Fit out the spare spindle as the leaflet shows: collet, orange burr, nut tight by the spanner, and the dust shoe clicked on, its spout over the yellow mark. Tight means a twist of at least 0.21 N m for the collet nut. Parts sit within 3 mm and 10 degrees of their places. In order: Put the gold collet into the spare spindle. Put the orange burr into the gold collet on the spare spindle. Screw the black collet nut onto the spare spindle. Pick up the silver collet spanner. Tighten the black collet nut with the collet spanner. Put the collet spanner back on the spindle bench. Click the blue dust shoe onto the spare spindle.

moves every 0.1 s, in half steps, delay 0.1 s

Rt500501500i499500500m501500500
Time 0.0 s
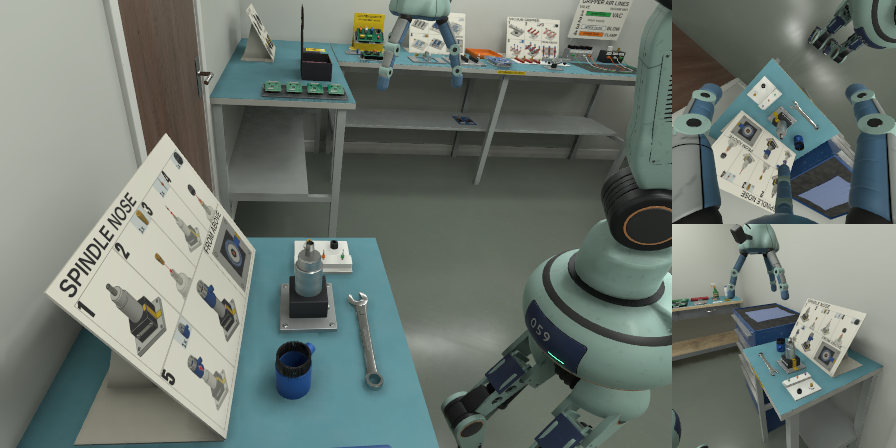C533 R533539437501600500536500407142t500418647i571541647m429541647e614492411

R492512501t500512500i490494500m510494500
R479532502
R466556500t500510499i491495499m509495499
R453574501t500507499i491495499m509495499
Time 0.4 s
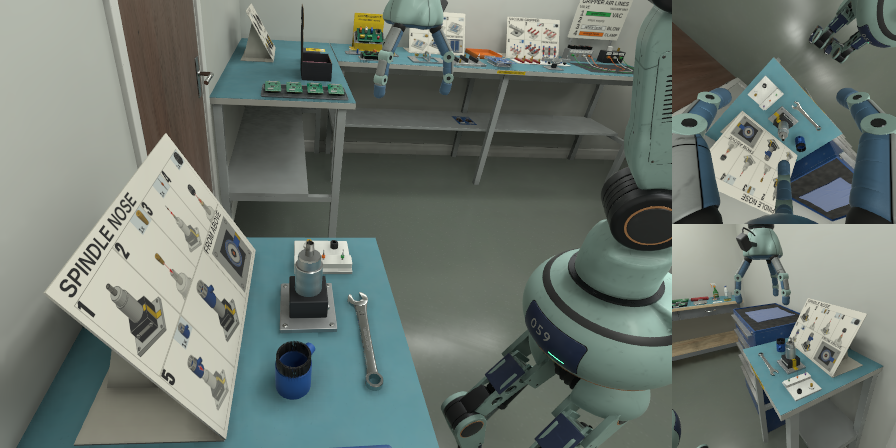C533 R530544437501600500536500407125t500429647i561535647m439535647e613493411

R447584501t500506500i490495500m510495500
R448586503t500505500i490494500m510494500
R448588503t500506500i489494500m511494500
R447586501t500507500i490494500m510494500
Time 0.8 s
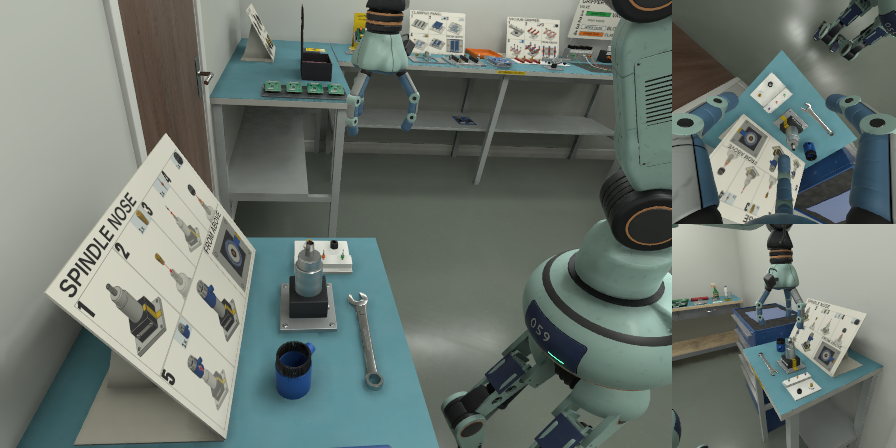C533 R519563437502600500537500407104t500437647i550529647m450529647e603496413

R445588502t500508500i490494500m510494500
R445588502t500508500i490494500m510494500
R445588502t500509500i490494500m510494500
R445588502t500509500i490494500m510494500
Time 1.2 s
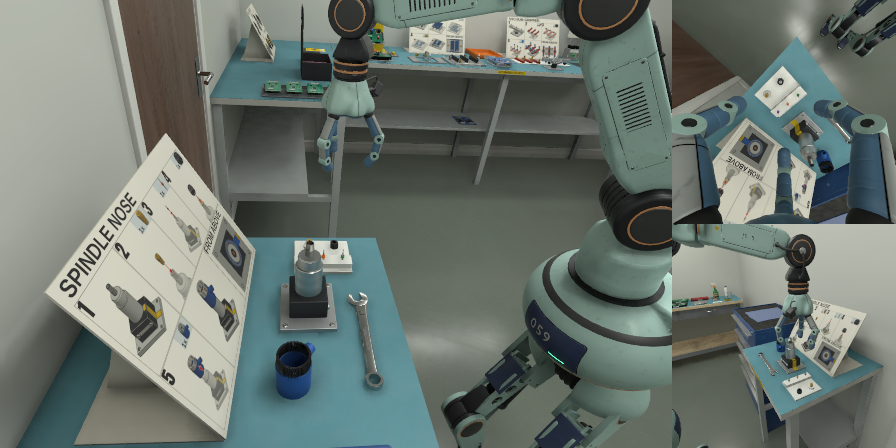C533 R507583438502600500537500407079t500446646i538522647m462522647e591503416

R451584502500500504500t500511500i490494500m510494500
R460578501t500512500i490494500m510494500
R470572501t500512500i489494500m511494500
R477566502t500512500i489494500m511494500
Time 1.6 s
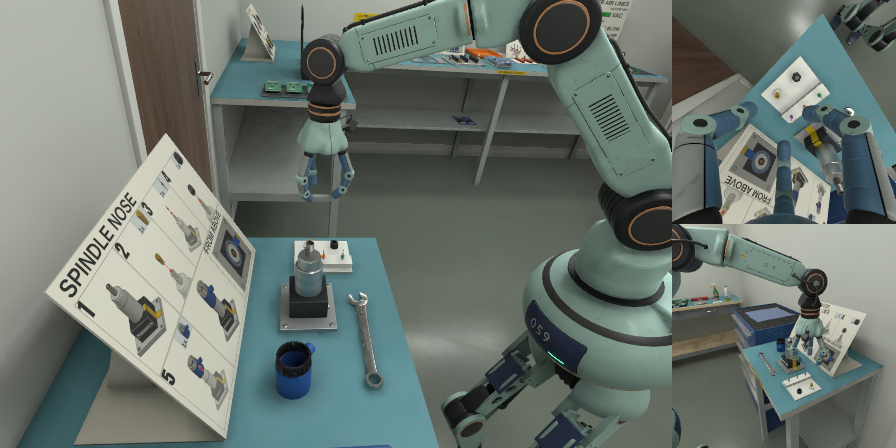C533 R497601438500600500537500407052t500460647i527515647m473515647e579512418

R484566502t500512500i495497500m505497500
R489566500t500512500i495497500m505497500
R494560500t500511500
R498552501t500502499i494496498m506496498
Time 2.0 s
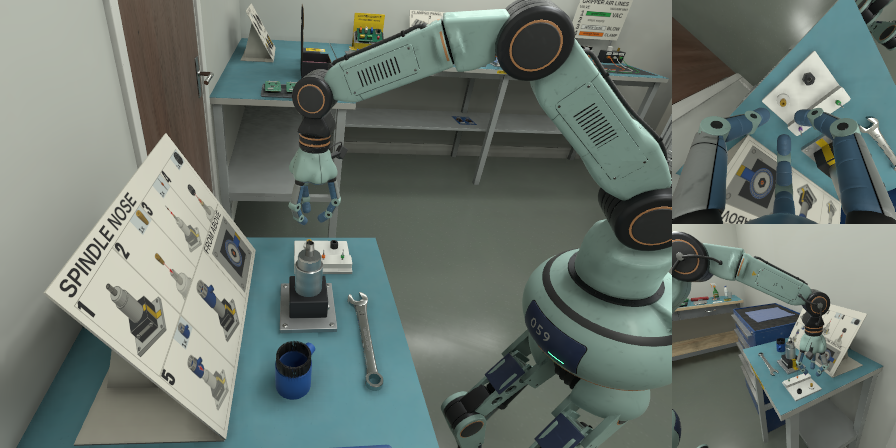C533 R494616438500600500537500407030t500475647i519511647m481511647e573519420

R500534500t500504500i499499500m501499500
R500512500t500503499i496498498m504498498
Ri497498499
Rt500501500i499500500m501500500
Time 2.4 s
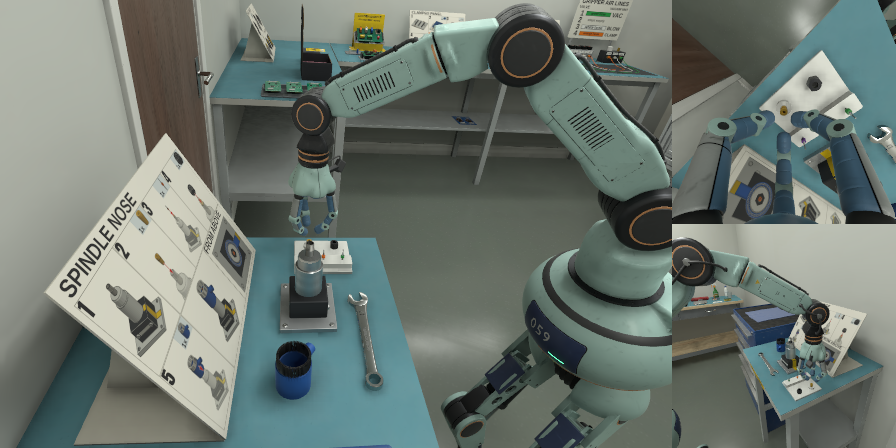C533 R494621438500600500537500407020t500480646i515509646m485508646e571521420

Ri503502501m497502501
R500510500t500500501
R500526500
R498534501
R501528502
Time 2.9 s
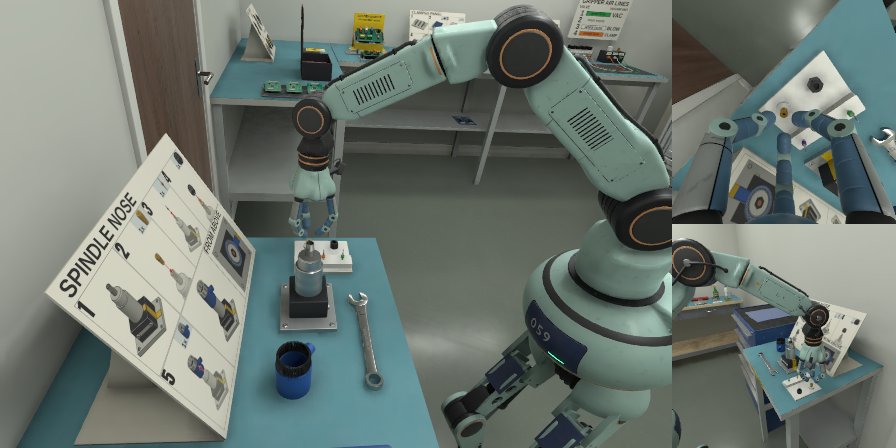C533 R494623438500600500537500407022t500480646i516510646m484510646e570522420

R500522500500502500500
R500520500
R500516500
hold
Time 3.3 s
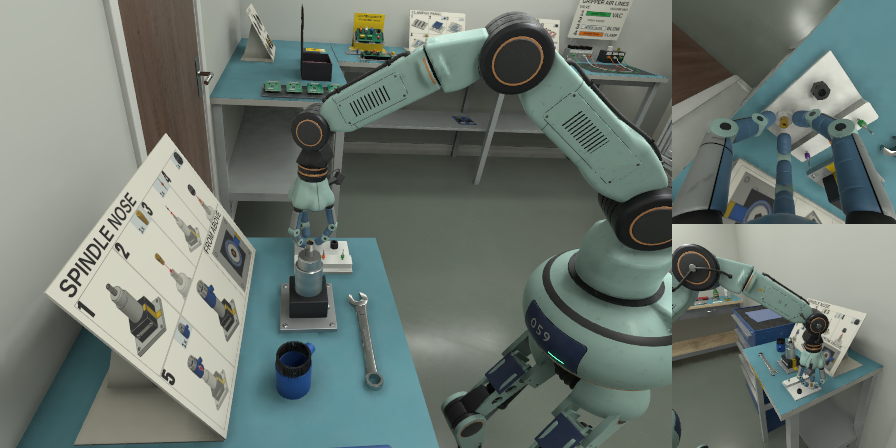C533 R494629438500600500536500407023t500480647i517510646m483510646e568525421

hold
Rt500501500
Rt500505500i496498500m504498500
Rt500505500
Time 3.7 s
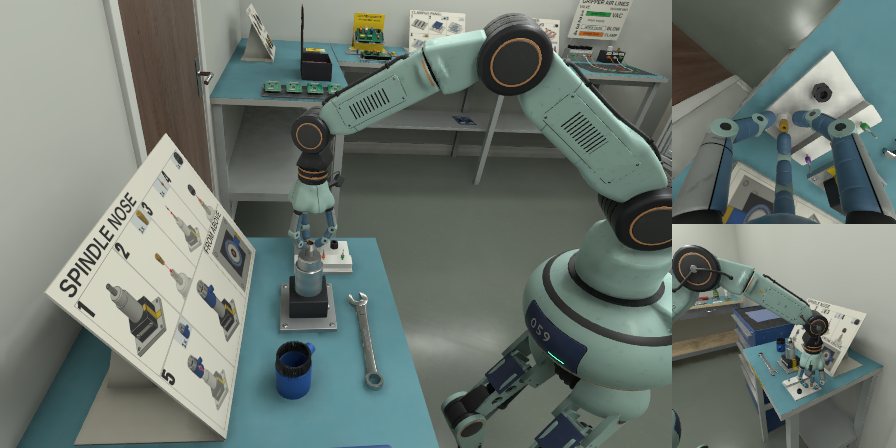C533 R494630438500600500536500407023t500481647i517510646m483510646e568525421

Rt500505500i496498500m504498500
Rt500505500i496497500m504497500
Rt500505500i496497500m504497500
Rt500505500i496497500m504497500
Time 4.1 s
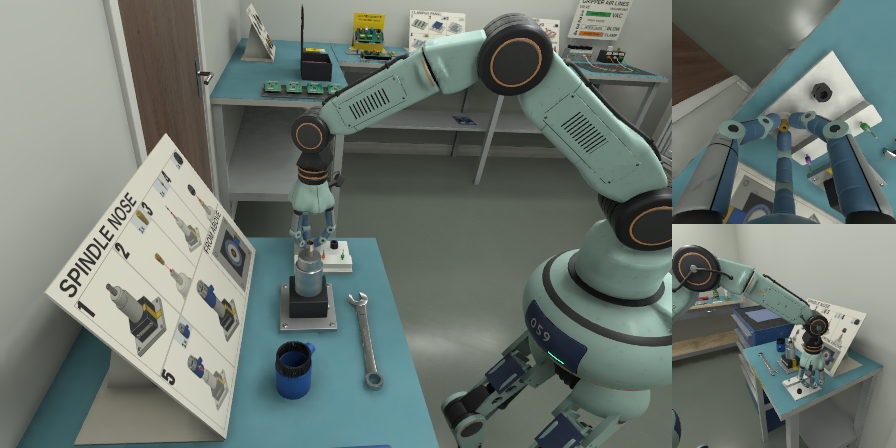C533 R494630438500600500536500407011t500488647i512507647m488507647e568525421

Ri495497500m501500500
Rt500503498i496498497m504498497
Ri495497497m505497497
hold
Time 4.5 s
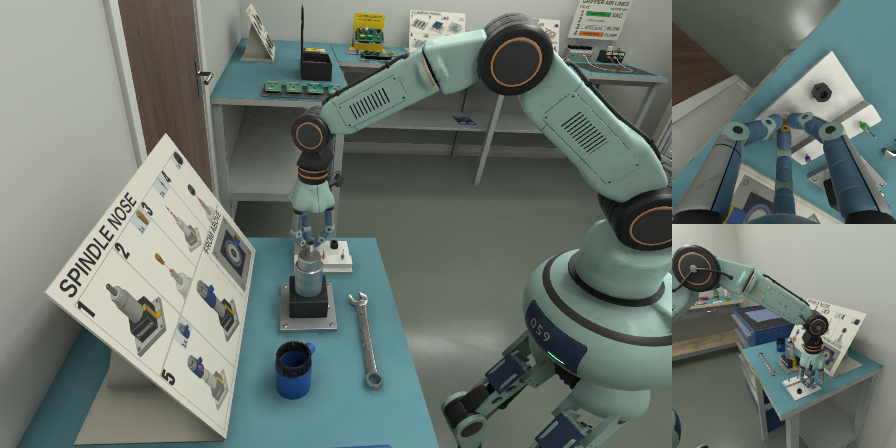C533 R494630438500600500536500407009t500490647i511507647m488507647e568525421

R500492500t500503498
R500480500
R499470498
R500466496
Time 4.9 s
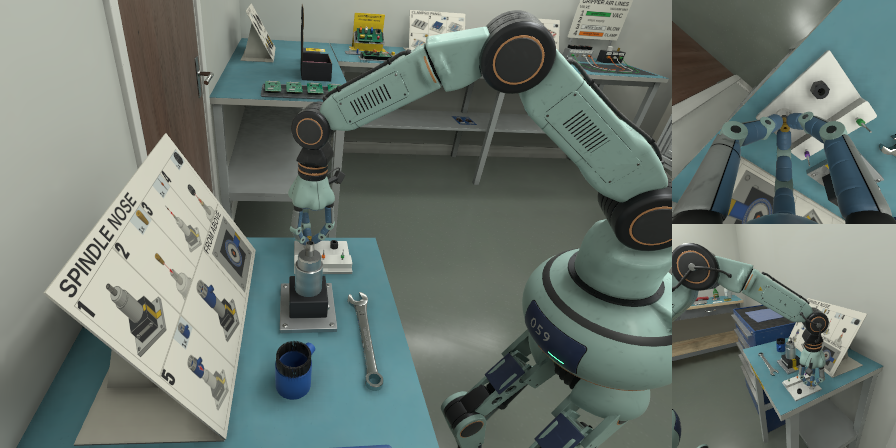C533 R494627438500600500536500407007t500490646i511506647m489506646e569524420

R500454489
R502436482
R503418475
R502408471
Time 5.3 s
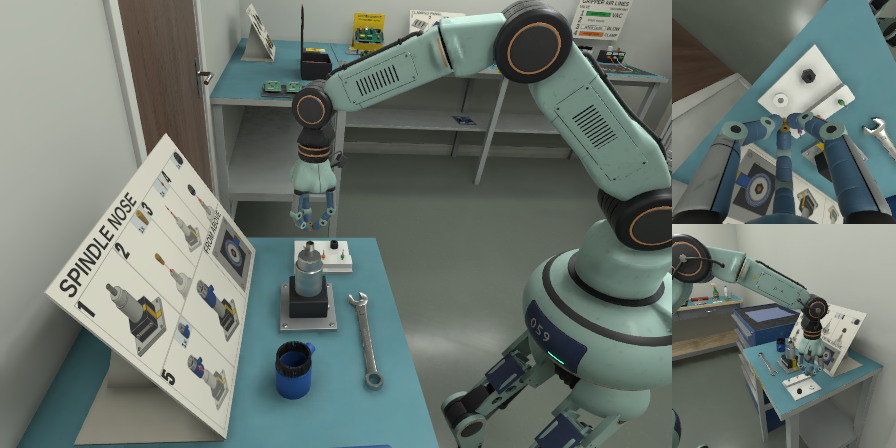C533 R494615435500600500536500407007t500490646i511506647m489506646e572520419

R501408465
R502408454
R502424439
R503442426
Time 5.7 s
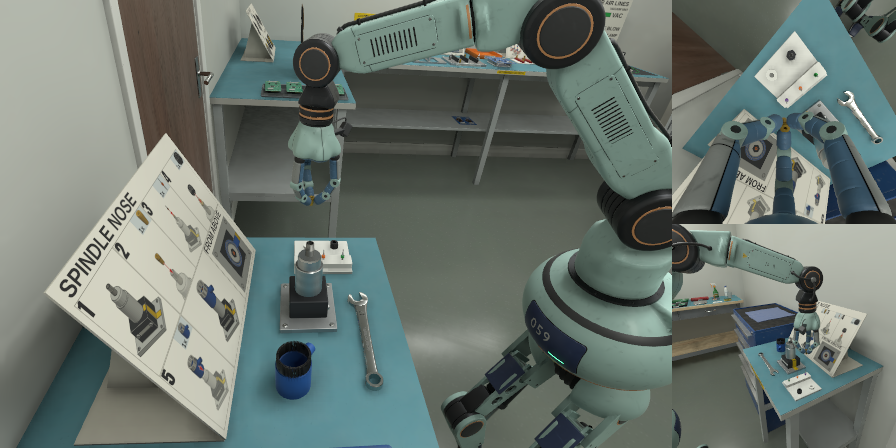C533 R494595426499600500536500407007t500490646i511506647m489506646e578513415

R504466417
R502486411
R502498407
R504504411
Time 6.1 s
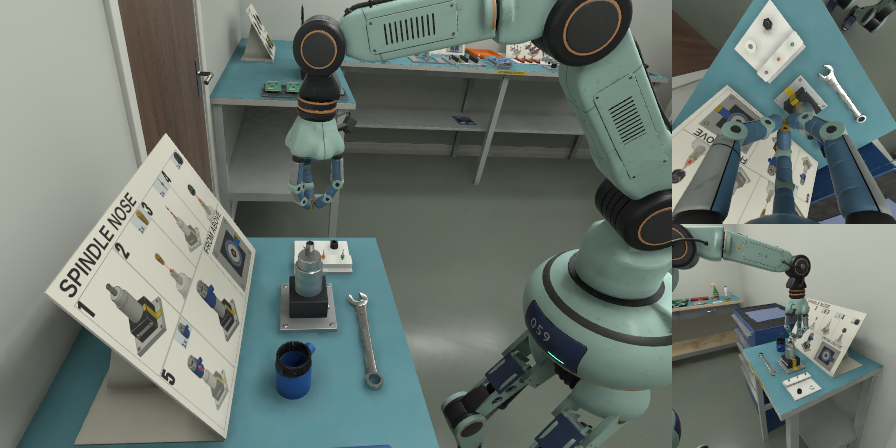C533 R495589408500600501536501407007t500490646i511506647m489506646e581511408

R503504426
R503504447
R501502470
R499502487
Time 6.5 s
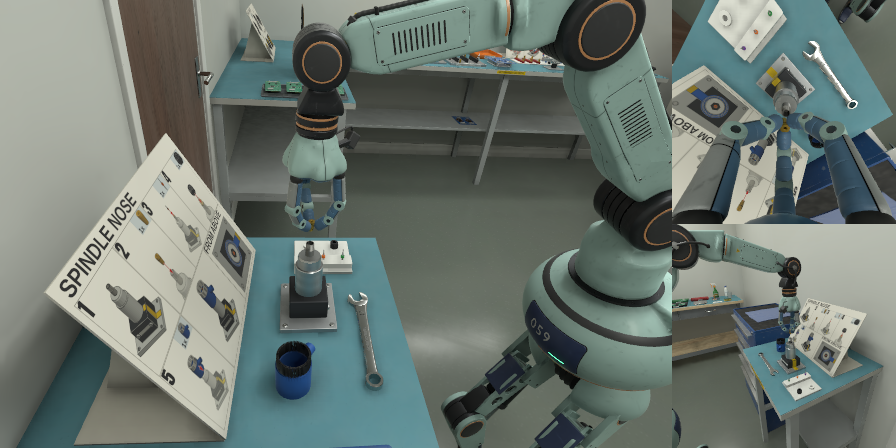C533 R495589393500600501536501407007t500490646i511506647m489506646e581511402

hold
hold
R501502502497500499500
R500512504492498495500
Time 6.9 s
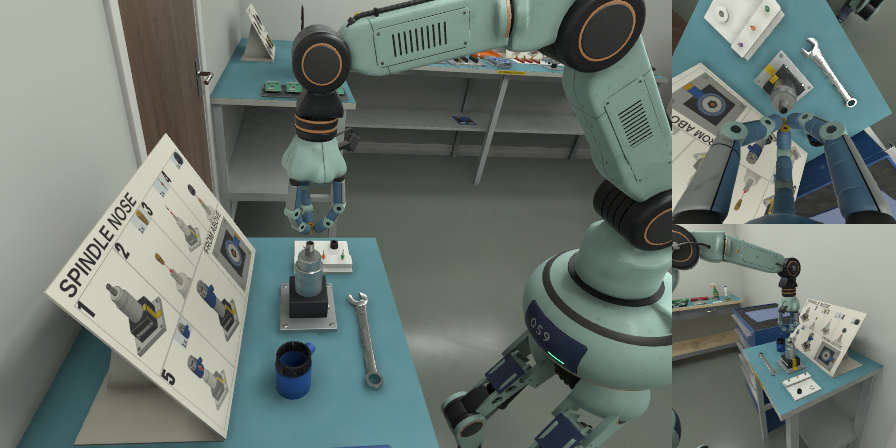C533 R495590392500600500536500407007t500490646i511506647m489506646e581511401

R498524507488498492500
R496526506491500493500
R497520503494500496500
R500516500
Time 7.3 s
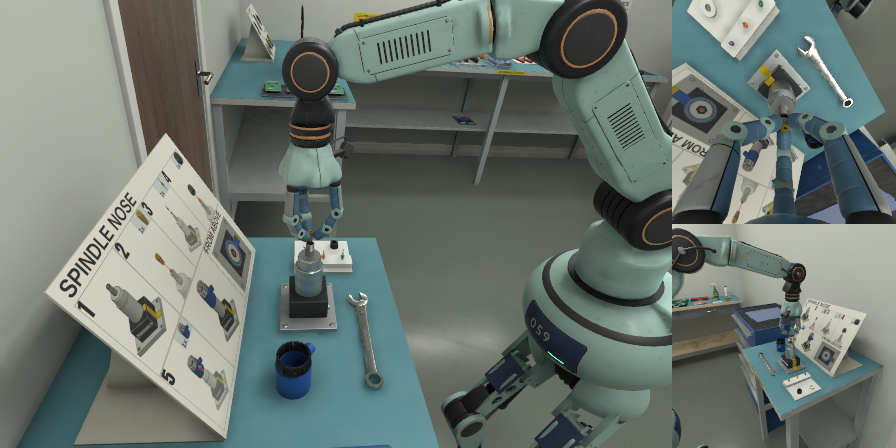C533 R495594393505600493536492407007t500490646i511506647m489506646e578514403

R500516500
R500514500
R500514500
hold
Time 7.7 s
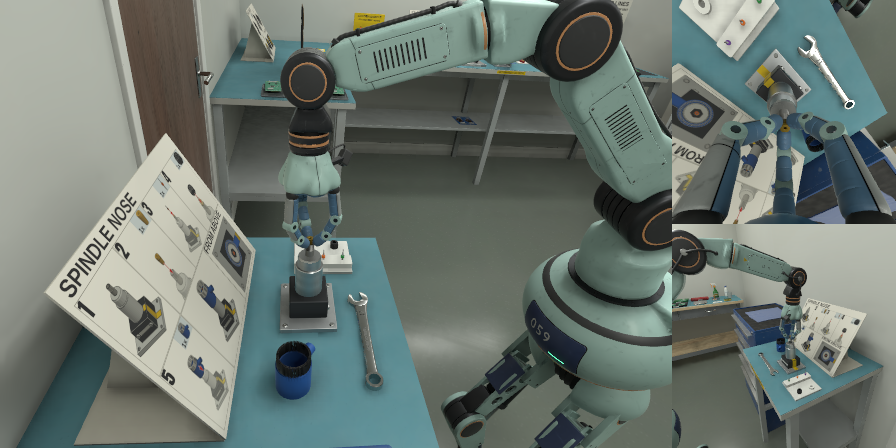C533 R495597393505600492537491407007t500490646i511506647m489506646e577515403

hold
hold
Rt500502499i497498498m502499499
Rt500501500i499499500m501499500
Rt500499500i501501500m499501500
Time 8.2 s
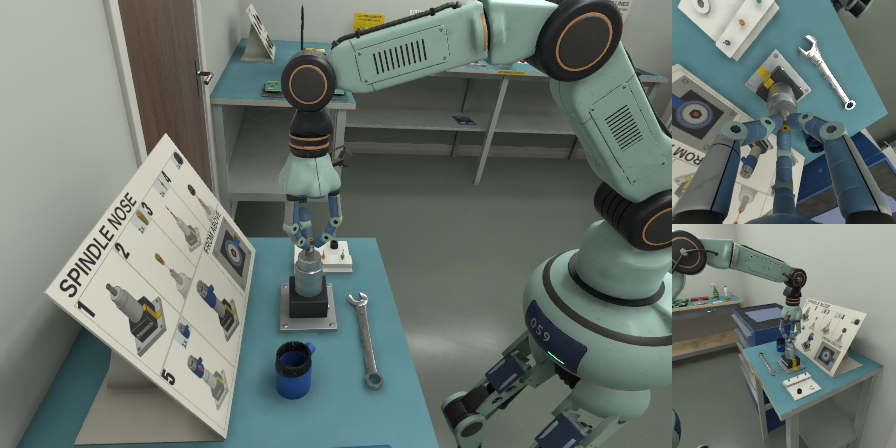C533 R495598393505600493537491407007t500490646i511506647m489506646e577515403

Rt500497500i503502500m497502500
Rt500495500i504503500m495503500
R500502500t500492500i506503500m494503500
Rt500494500i504502500m497502500
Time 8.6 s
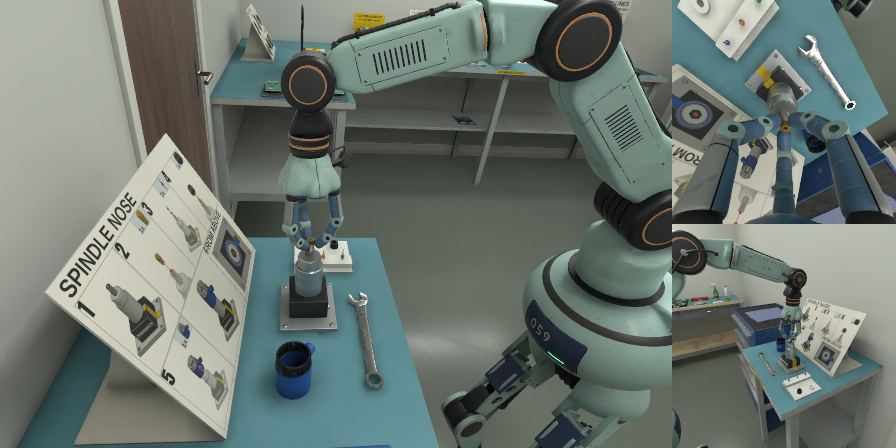C533 R495598393505600493537491407013t500487646i513508647m487508646e576515403

Ri502501500
R500496500
R500482500
R501468504500502500500
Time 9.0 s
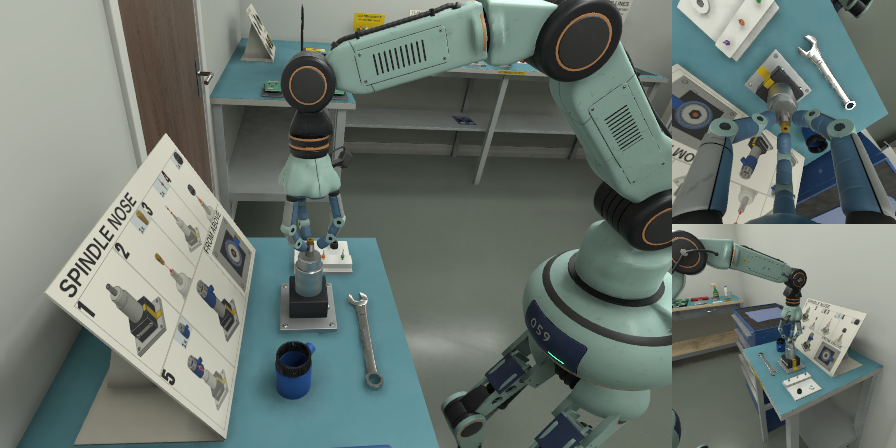C533 R495598393505600493537491407022t500481646i517510647m484510646e577515403

R505472519502508499500
R509486539503514501500
R515498565505520502500
R518510585508528503500
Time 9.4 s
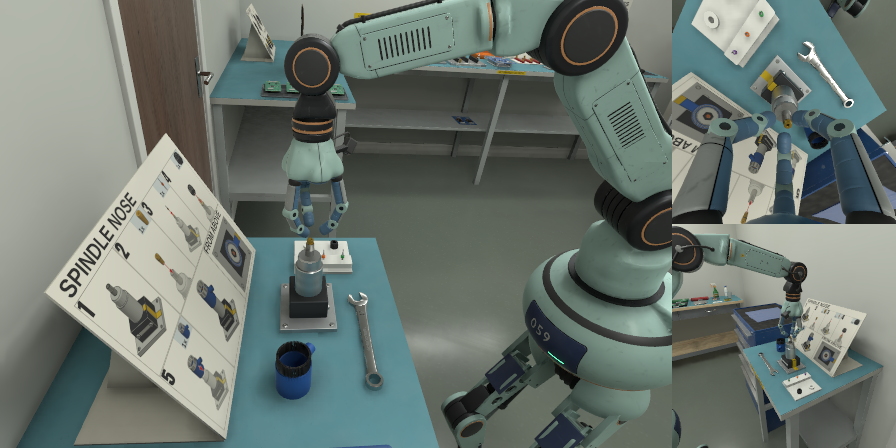C533 R496593396505600493533492406022t500481646i517510647m484510646e579513405

R519526587508532503500
R518542579508532503500
R514558563507520502500
R509570546
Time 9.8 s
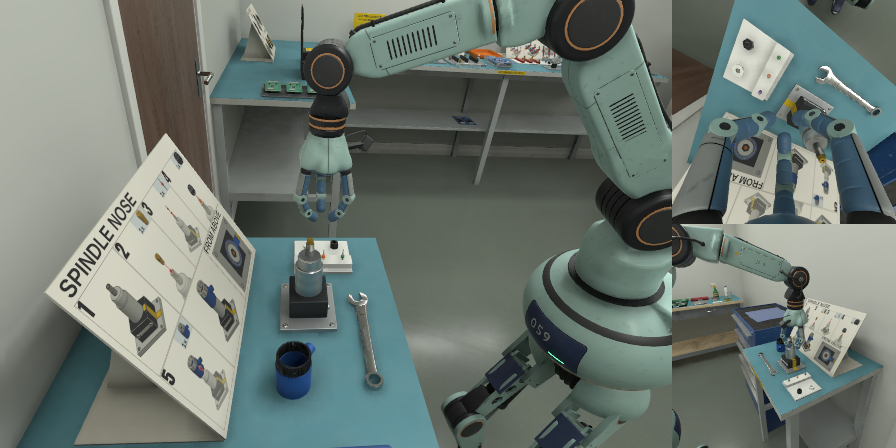C533 R500598416501600498509498400022t500481646i517510647m484510646e583509410

R505576528
R504576516
R504564509
R502544506
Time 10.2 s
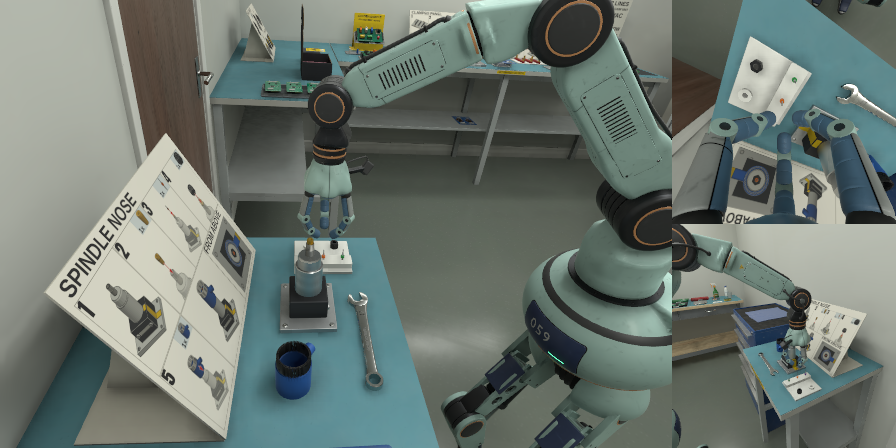C533 R502614423501600499506499400022t500481646i517510647m484510646e579513413

R501522502
hold
hold
hold
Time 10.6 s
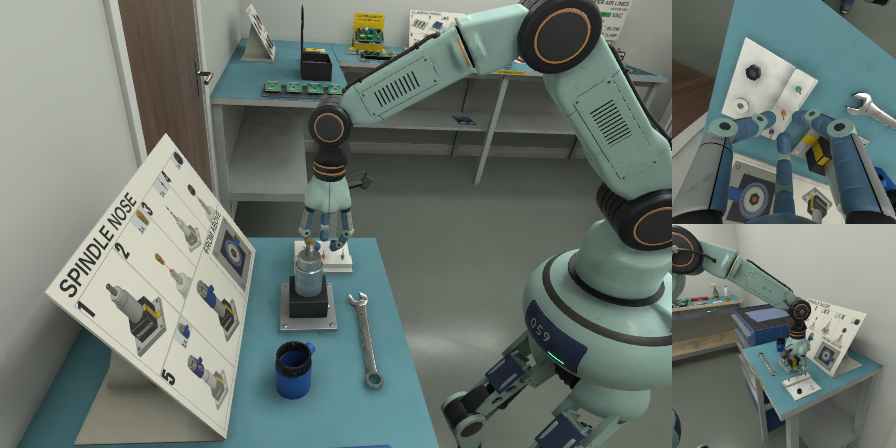C533 R502621424501600500506500400022t500481646i517510647m484510646e577514413

R500512500t500502500i496498499m503498499
R498524501500502500500t500503499i495497498m504497498
R498526501t500501500i497498499m502499499
R500524500i501501501m499501501
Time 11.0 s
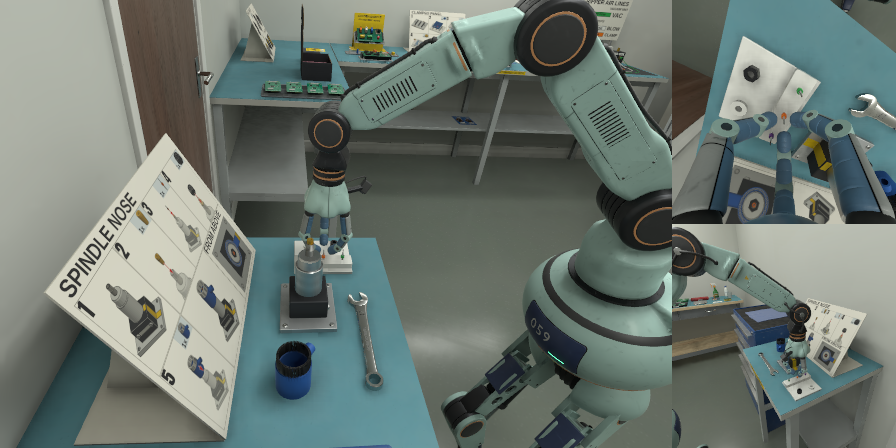C533 R502624424501600500506500400016t500483646i514508646m486508645e576515413

R502522499
R500520500i502501501m498501501
R500512500
hold
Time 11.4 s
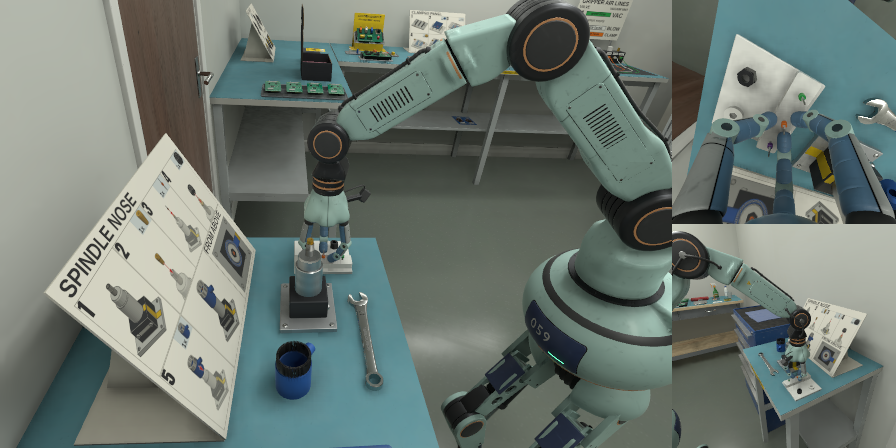C533 R502629424501600500506500400019t500482646i515509647m485509646e574517414

hold
Rt500504500i495497500m504498500
hold
Rt500504500m504497500
Rt500504500i495497499m504497500
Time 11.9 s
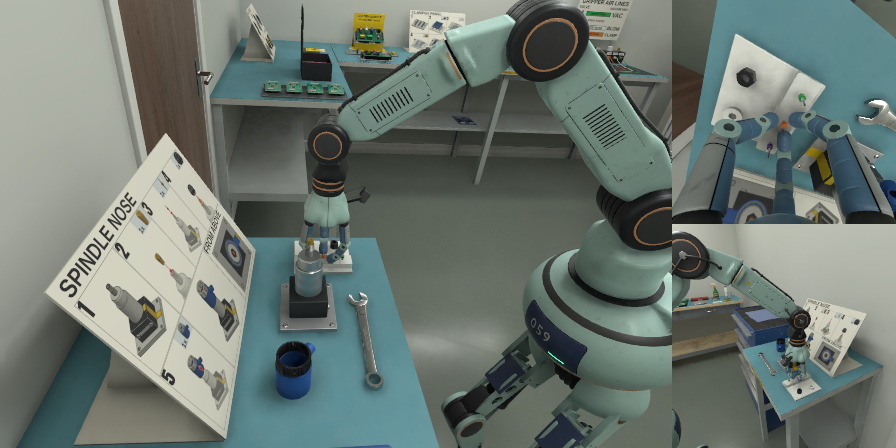C533 R502629424501600500506500400014t500485646i512507647m487508647e574517413

Rt500504500i495497499m504497500
Rt500504500i495497500m504498500
Ri499500500
Rt500502498i496498497m505498497
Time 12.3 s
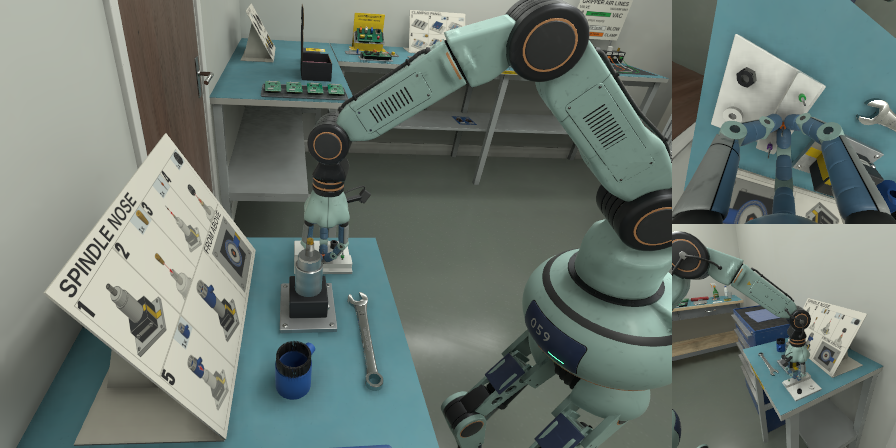C533 R502629424501600500506500400005t500489647i508505647m490505647e574517413

R500500500t500502498m505497497
R500488500m504497497
R500474500
R501470502m503498498
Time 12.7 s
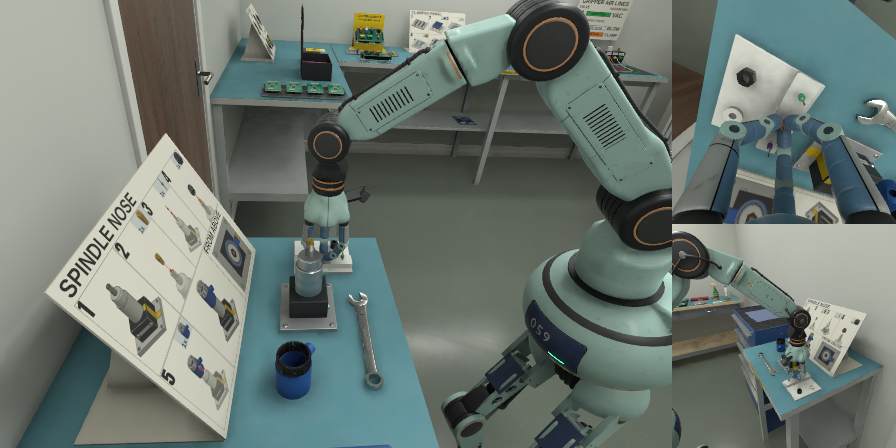C533 R502628424501600500506500400004t500489646i508504646m491505647e574517413

R501470502
R500470500
R499468498
R499464496
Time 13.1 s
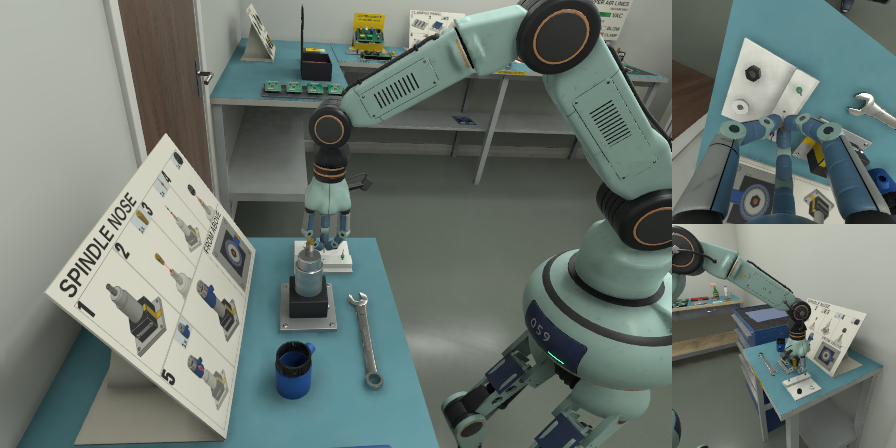C533 R502621424501600500506500400004t500489646i508504646m491505646e577514413

R497454493
R496434484
R496418478
R495410470
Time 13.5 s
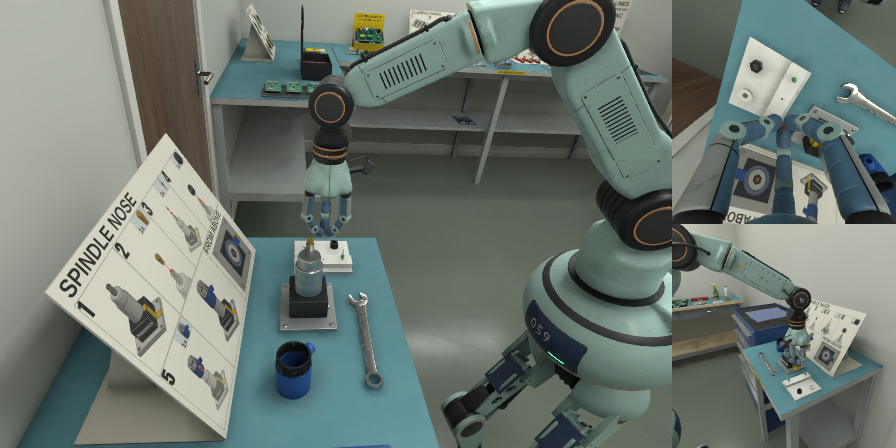C533 R501610422500600500505500400004t500489646i508504646m491505646e580511412

R493410460
R488426442
R484444427
R483470419
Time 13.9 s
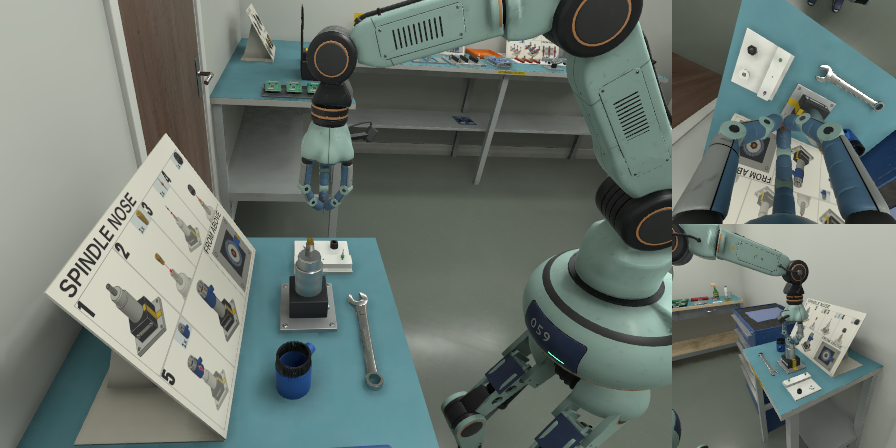C533 R500592415500600500505500400004t500489646i508504646m491505646e584508409

R483490419
R485500433
R491502454
R496504478
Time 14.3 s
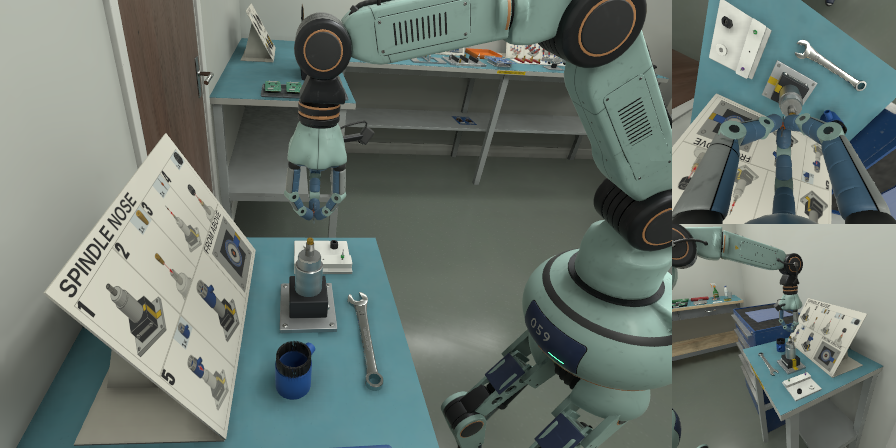C533 R496587396501600500505500400004t500489646i508504646m491505646e582510403

hold
R500500500t500503499i498498499m503497498
hold
R500502500
